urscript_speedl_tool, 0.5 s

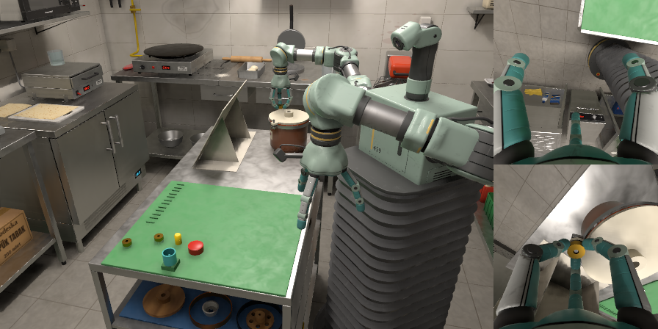R 138 619 1776, 0 100 0, 3 0 -100, 23, tips 0 -19 146, 17 10 147, -18 10 146. L 145 476 721, 0 100 0, -39 0 92, 142, tips 0 82 147, 71 -41 147, -71 -41 147. Base. Camera 779, -1 46 89, 100 3 0

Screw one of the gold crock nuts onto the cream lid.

speedl(in_tool([0.001, 0.000, 0.001, 0.01, 0.00, 1.68]), a=5) # right
rq_move(241) # right
set_thumb([0.000, 0.000, 0.000]) # right
set_index([0.000, 0.000, 0.000]) # right
set_middle([0.000, 0.000, 0.000]) # right
speedl(in_tool([0.000, 0.000, 0.000, 0.00, 0.00, 0.00]), a=5) # left
rq_move(0) # left
set_thumb([0.000, 0.000, 0.000]) # left
set_index([0.000, 0.000, 0.000]) # left
set_middle([0.000, 0.000, 0.000]) # left
set_base([0.000, 0.000, 0.000])
